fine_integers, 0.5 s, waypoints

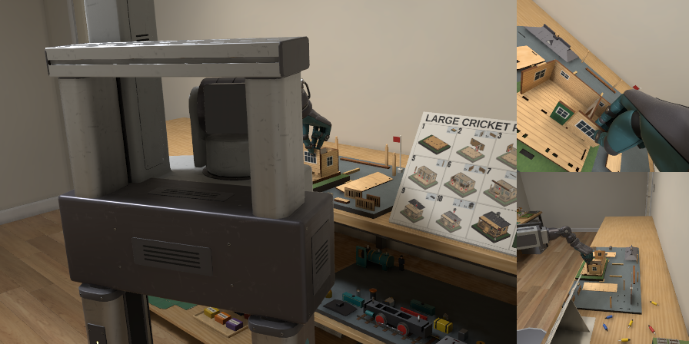R 643 61 130, 1 0 -100, 92 -40 1, 0, tips 15 39 122, 23 55 121, 7 54 123, -8 29 65, -17 31 58. Base. Camera -973 -523 550, 87 41 -27, 42 -91 -5
64311,6085,12984,26207,17229,64,9,1489,3907,12187,2312,5453,12108,669,5379,12336,-762,2922,6501,-1728,3085,5798,0,0,0

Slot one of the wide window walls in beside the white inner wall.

64853,6217,12634,25814,17789,373,0,1594,4717,11877,2263,5204,11996,613,4883,12119,-783,2941,6369,-1624,3049,5838,1,3,1
